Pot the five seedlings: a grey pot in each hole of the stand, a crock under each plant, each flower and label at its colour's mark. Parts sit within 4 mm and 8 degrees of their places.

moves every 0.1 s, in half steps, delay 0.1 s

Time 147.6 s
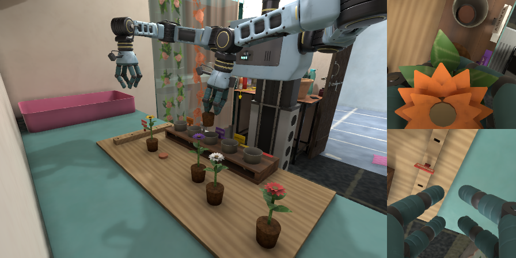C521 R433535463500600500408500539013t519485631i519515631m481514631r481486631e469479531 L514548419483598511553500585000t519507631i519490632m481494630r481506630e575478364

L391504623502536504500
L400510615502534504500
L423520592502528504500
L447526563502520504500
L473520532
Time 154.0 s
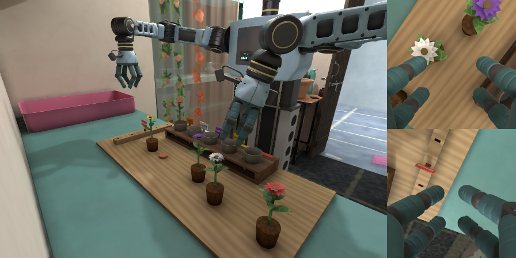C521 R433534462500600500408500539013t519485631i519515631m481514631r481486631e469479531 L526547352467594507518500598048t519532631i519468631m481468631r481532631e621484353

hold
hold
hold
hold
hold
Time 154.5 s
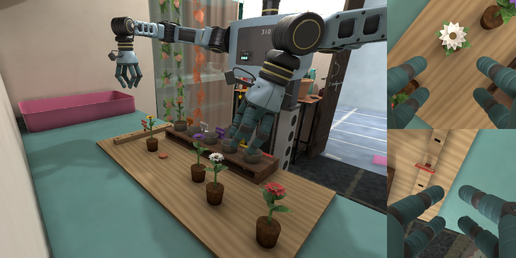C521 R433534463500600500408500539013t519485631i519515631m481514631r481486631e469479531 L528547347466594505514500599048t519532631i519468631m481468631r481532631e622485353

hold
hold
L500500503
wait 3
L502528501499500492500
L500560503499498484500
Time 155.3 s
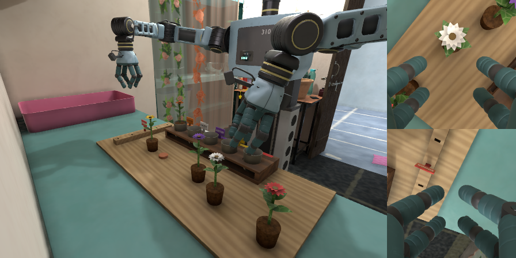C521 R433534462500600500408500539013t519485631i519515631m481514631r481486631e469479531 L528547347466594505514500599048t519532631i519468631m481468631r481532631e622485353

L500596503498498476500
L499612502495498474500e432520496
L500610503496500479500e434522498
L498596503497500488500t500495500i500506500m500506500r500494500e449524501
L486570505i500510500m500510500r500490500
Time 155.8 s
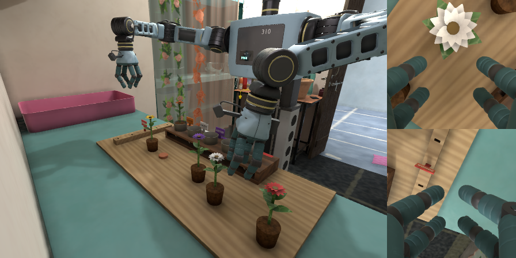C521 R433534462500600500408500539013t519485631i519515631m481514631r481486631e469479531 L527567347481598503513499599048t519532631i519468631m481468631r481532631e610489353

L474546505498500499500t500495500i500505500m500506500r500495500
L460526507t500494500i500505500m500505500r500495500
L456514509t500497500i500501500m500501500r500499500
L467506507t500496499i500506499m500506499r500494499
Lt500498500i500502500m500502500r500498500
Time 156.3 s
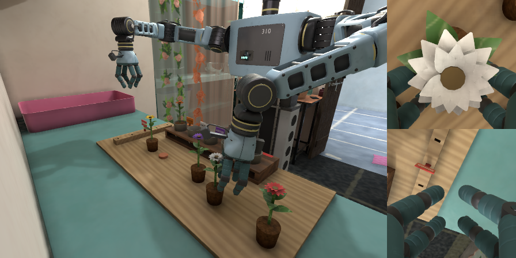C521 R433534463500600500408500539013t519485631i519515631m481514631r481486631e469478531 L521575348483599503514500599033t519524631i519476631m481476631r481524631e600492354

L496498502t500496499i500505499m500504499r500495499
Lt500496500i500503500m500503500r500497500
Lt500495500i500504500m500504500r500496500
Li500503501m500503501r500497501
Lt500496501i500504501m500503501r500497501
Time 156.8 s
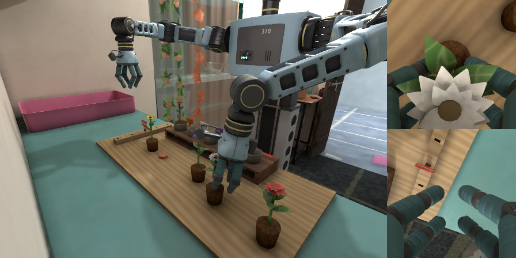C521 R433534463500600500408500539013t519485631i519515631m481514631r481486631e469478531 L519575348483598502514500599022t519519631i519481631m481481630r481519630e600492354

Lt500495500i500504500m500504500r500496500
Lt500495500i500505500m500505500r500495500
Lt500494500i500505500m500505500r500495500
Lt500495500i500505500m500505500r500495500
Lt500495500i500505500m500505500r500495500
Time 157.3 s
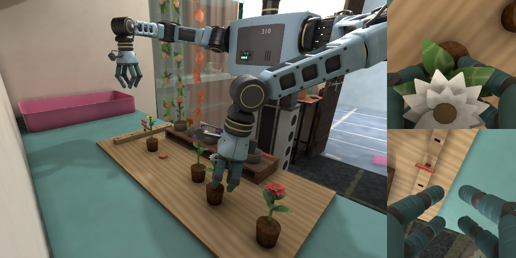C521 R433534463500600500408500539013t519485631i519515631m481514631r481486631e469478531 L519575348483598502514500599009t519512631i519487631m481486631r481513631e600492354

Lt500494500i500505500m500505500r500495500
Lt500494500i500505500m500505500r500495500
Lt500500499i500500499m500505500r500495500
Lt500501499i500500499m500505500r500495500
Lt500495498i500508497m500504498r500496498
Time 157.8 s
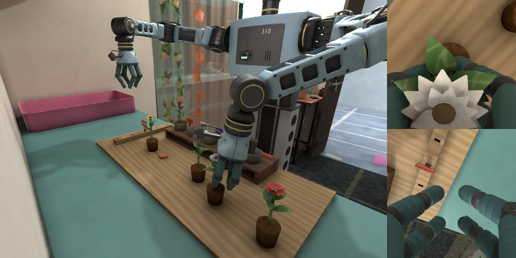C521 R433534463500600500408500539013t519485631i519515631m481514631r481486631e469478531 L519575348483598502514500599003t519508631i519489632m481493631r481507631e600492354

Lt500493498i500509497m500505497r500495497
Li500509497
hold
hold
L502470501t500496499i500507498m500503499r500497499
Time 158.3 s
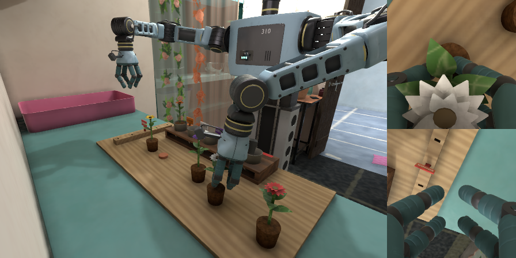C521 R433534463500600500408500539013t519485631i519515631m481514631r481486631e469478531 L519575348483598502514500599000t519506631i519490631m481494630r481506630e600492354

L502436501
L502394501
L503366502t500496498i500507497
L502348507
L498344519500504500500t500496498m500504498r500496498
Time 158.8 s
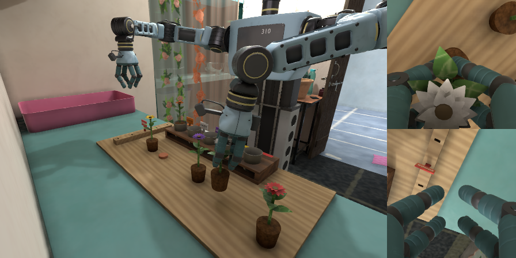C521 R433534463500600500408500539013t519485631i519515631m481514631r481486631e469478531 L519555349482598502513500599000t519505631i519492631m481493631r481507631e604485353

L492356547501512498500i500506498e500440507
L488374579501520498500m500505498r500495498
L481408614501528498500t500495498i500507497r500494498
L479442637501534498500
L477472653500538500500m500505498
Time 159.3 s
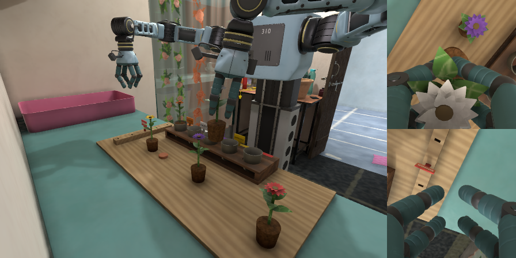C521 R433534463500600500408500539013t519485631i519515631m481514631r481486631e469478531 L516531365483598504527500596000t519504631i519492631m481493631r481506631e602475355

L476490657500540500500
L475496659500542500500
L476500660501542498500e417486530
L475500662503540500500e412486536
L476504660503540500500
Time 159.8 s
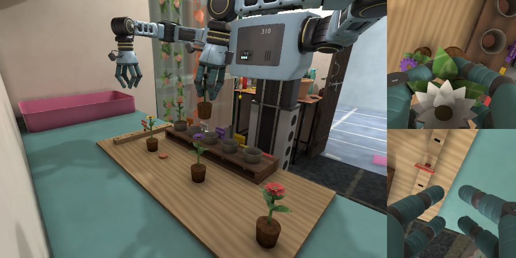C521 R433534463500600500408500539013t519485631i519515631m481514631r481486631e469478531 L510530398485599508553501585000t519504631i519492631m481493631r481506631e587471360

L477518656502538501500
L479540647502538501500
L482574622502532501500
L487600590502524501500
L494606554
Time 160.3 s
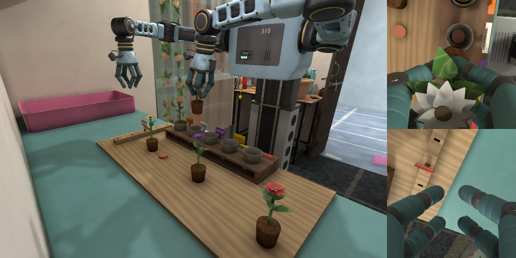C521 R433535463500600500408500539013t519485631i519515631m481514631r481486631e469478531 L505540426489599512572500569000t519504631i519492631m481493631r481506631e569475369

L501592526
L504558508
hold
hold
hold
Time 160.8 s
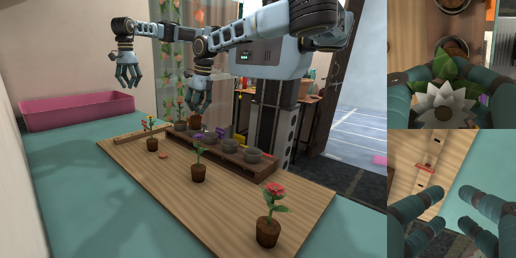C521 R433534463500600500408500539013t519485631i519515631m481514631r481486631e469478531 L505553429488599512574500568000t519504631i519492631m481493631r481506631e566481371

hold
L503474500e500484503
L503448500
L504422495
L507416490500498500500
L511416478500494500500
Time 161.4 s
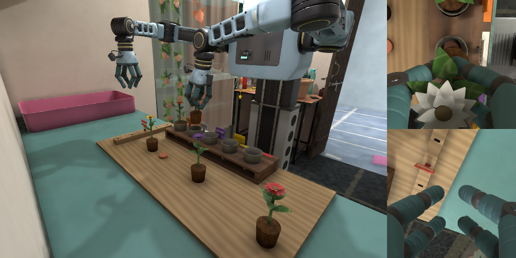C521 R433535463500600500408500539013t519485631i519515631m481514631r481486631e469478531 L505544428488598512574501568000t519504631i519492631m481493631r481506631e568475370

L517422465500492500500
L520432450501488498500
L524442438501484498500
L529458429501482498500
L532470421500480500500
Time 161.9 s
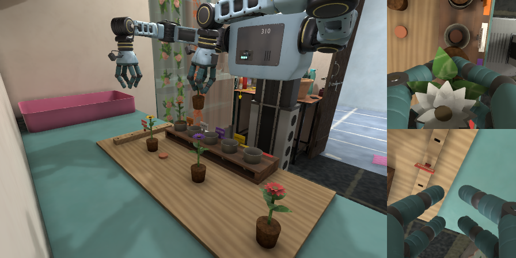C521 R433535463500600500408500539013t519485631i519515631m481514631r481486631e469478531 L508530420487598512568500573000t519504631i519492631m481493631r481506631e577470365

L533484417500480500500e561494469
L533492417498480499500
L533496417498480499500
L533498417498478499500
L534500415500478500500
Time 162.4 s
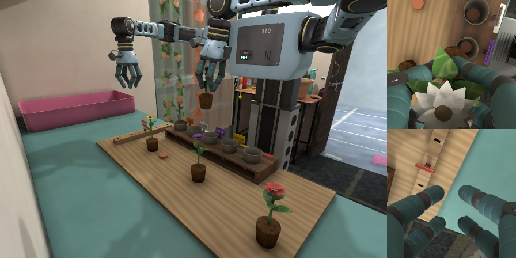C521 R433535463500600500408500539013t519485631i519515631m481514631r481486631e469478531 L515527403485598510557500582000t519504631i519492631m481493631r481506631e591470359

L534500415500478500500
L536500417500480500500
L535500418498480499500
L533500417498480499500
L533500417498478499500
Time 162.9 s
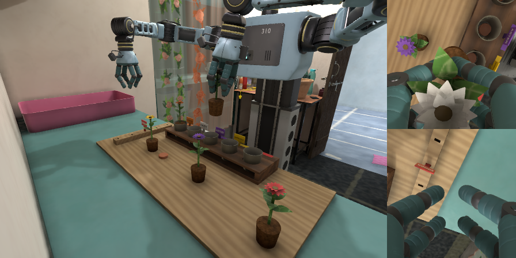C521 R433534463500600500408500539013t519485631i519515631m481514631r481486631e469478531 L521527385484598508544500590000t519504631i519492631m481493631r481506631e603473355

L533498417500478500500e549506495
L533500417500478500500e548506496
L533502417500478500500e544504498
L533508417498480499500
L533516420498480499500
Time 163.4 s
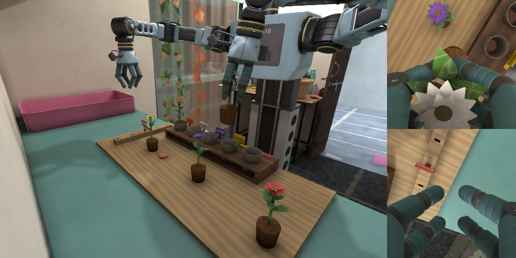C521 R433534463500600500408500539013t519485631i519515631m481514631r481486631e469478531 L527527367483598506529499596000t519504631i519492631m481493631r481506631e614475354

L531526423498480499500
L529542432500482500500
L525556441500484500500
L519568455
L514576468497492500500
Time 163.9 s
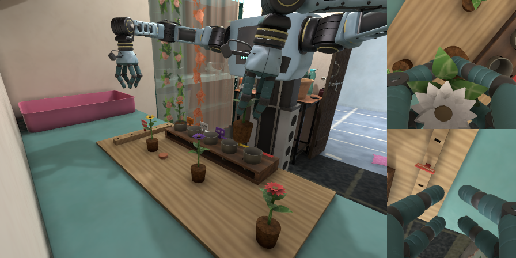C521 R433534462500600500408500539013t519485631i519515631m481514631r481486631e469478531 L533535352483598504516499599000t519504631i519492631m481493631r481506631e619479354

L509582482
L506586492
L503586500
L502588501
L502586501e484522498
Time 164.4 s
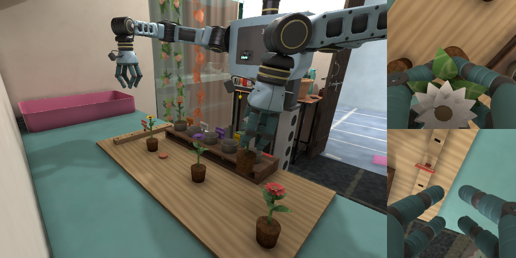C521 R433534462500600500408500539013t519485631i519515631m481514631r481486631e469478531 L534553349483599503514500599000t519504631i519492631m481493631r481506631e619485353

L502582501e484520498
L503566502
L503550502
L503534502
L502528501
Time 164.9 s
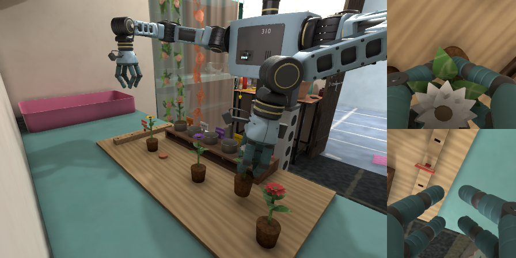C521 R433534462500600500408500539013t519485631i519515631m481514631r481486631e469478531 L534568349483599503514500599000t519504631i519492631m481493631r481506631e616489353

L502524501
L502524501t500496499r500495498
Lt500503500i500501499m500499499r500502499
L502508501t500515500i500489500m500487500r500513500
Lt500519500i500481500m500480500r500521500
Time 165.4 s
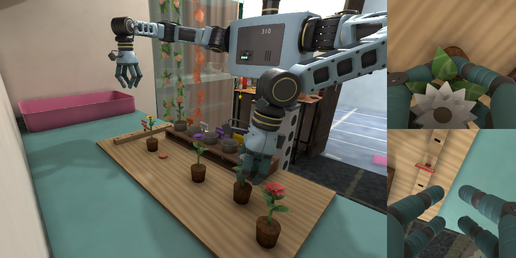C521 R433534463500600500408500539013t519485631i519515631m481514631r481486631e469478531 L534573349483598502514500599000t519506631i519492631m481493630r481507631e615491353

L502500501t500520500i500481500m500481501r500520501
Li500487500
hold
hold
Lt500505500i500494500m500494500r500506500
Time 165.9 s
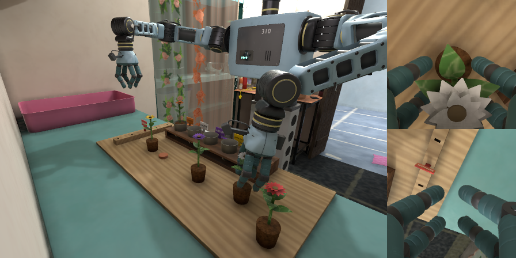C521 R433534463500600500408500539013t519485631i519515631m481514631r481486631e469478531 L534573349483598502514500599039t519528631i519473631m481473631r481528631e615491353

Lt500515500i500484500m500484500r500515500
Li500485500
hold
hold
hold
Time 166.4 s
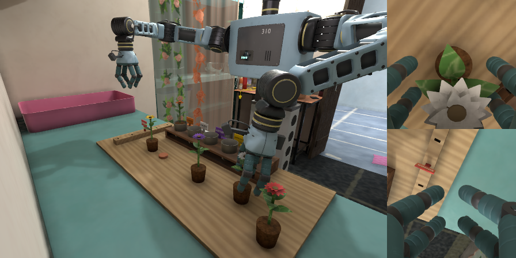C521 R433534463500600500408500539013t519485631i519515631m481514631r481486631e469478531 L534573349483598502514500599069t519543631i519457631m481457631r481542631e615491353

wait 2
L514500501
L527500501
L543498500
L551494496
L551484496
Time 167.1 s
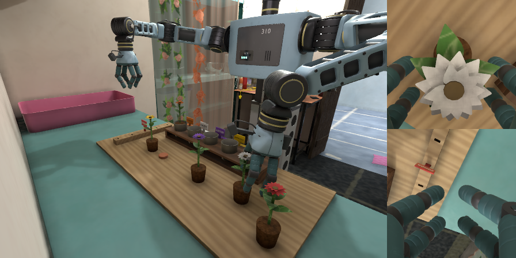C521 R433534463500600500408500539013t519485631i519515631m481514631r481486631e469478531 L540573349483598502514500599069t519543631i519457631m481457631r481542631e621490353

L544470495
L530448497
L517424498502500501500t500494500i500506500m500506500r500495500
L507400500502500507500t500498500i500503500m500503500r500498500
L504388501504500515500t500495500i500508500m500507500r500493500
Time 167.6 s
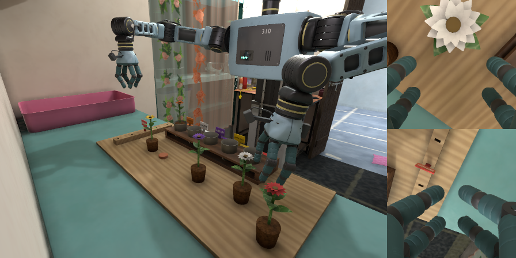C521 R433534462500600500408500539013t519485631i519515631m481514631r481486631e469478531 L545561348481598503514500599063t519539631i519460631m481460631r481540631e630488355

L502400501505500524500t500495500i500505500
L502426501504500528500i500505500m500505500
L502458501503500522500t500495500i500505500m500505500r500495500
Lt500498500
Lt500495499i500508499m500508499r500492499
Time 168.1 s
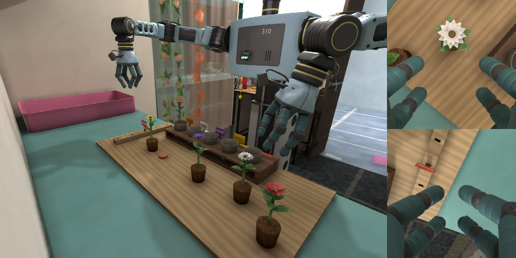C521 R434534463500600500408500539013t519485631i519515631m481514631r481486631e469478531 L545547348466594504514500599051t519534631i519467631m481466631r481534631e639487358

Lt500498500i500503500m500503500r500497500
Lt500495500i500507499m500507499r500493499
Lt500501500i500498500m500498500r500502500
L502516501501500496500t500501500
L500544503498500489500e470498490
L499578502497500480500e451498482
